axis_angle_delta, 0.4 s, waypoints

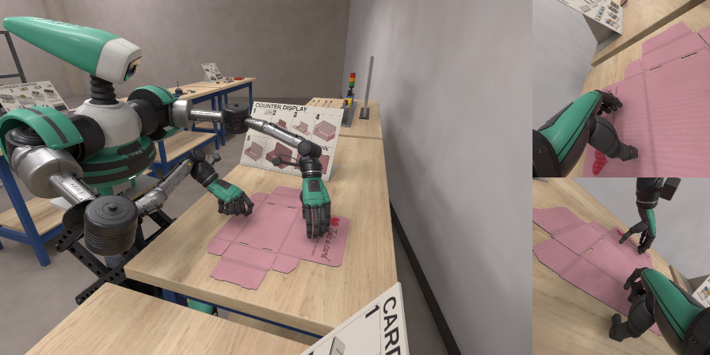R 432 53 7, 14 0 -99, 99 -4 14, 33, tips 15 14 110, 15 80 110, 6 44 74, -10 40 66, -21 39 60. L 661 59 20, 0 -1 -100, -38 93 -1, 83, tips 15 2 124, 21 -95 125, 4 -96 125, -12 -97 122, -28 -96 106. Base. Camera 771 -630 497, -30 85 -43, 95 32 -1

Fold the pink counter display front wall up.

right position: 0.0 0.0 -0.4; rotation: 0.59 0.33 0.73 0.1; gripper: 3.3; thumb: 0.0 0.0 0.0; index: 0.0 0.0 0.0; middle: 0.0 0.0 0.0; ring: 0.0 0.0 0.0; little: -0.1 0.0 0.0
left position: 0.0 0.0 -1.3; rotation: 0.26 -0.88 -0.40 0.1; gripper: 8.3; thumb: 0.0 0.0 0.0; index: 0.0 0.0 0.0; middle: 0.0 0.0 0.0; ring: 0.0 0.0 0.0; little: 0.0 -0.1 -0.1
base: 0.0 0.0 0.0
